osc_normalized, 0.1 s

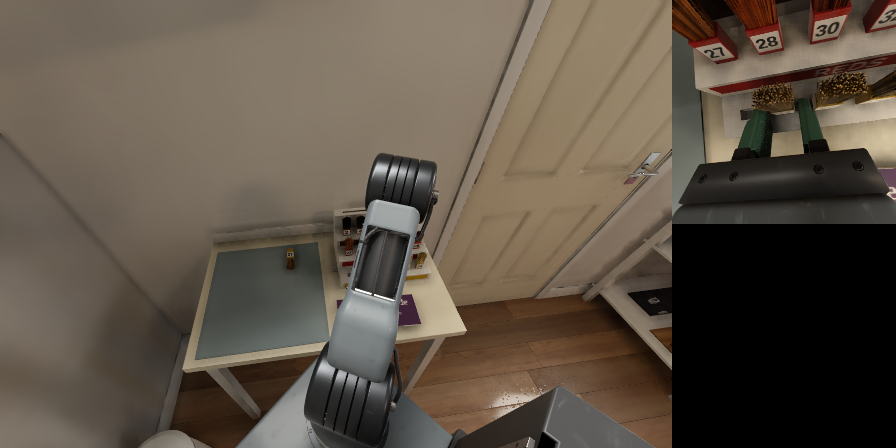R 271 -343 58, 55 -47 -70, -65 -76 0, 32. Base. Head -48 44. Camera -5 105 783, 48 -53 -70, -74 -67 0

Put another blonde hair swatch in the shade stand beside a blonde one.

[-0.023, 0.083, 0.040, 0.058, 0.042, 0.000, 0.32, 0.000, 0.000, 0.000, 0.000, 0.000]
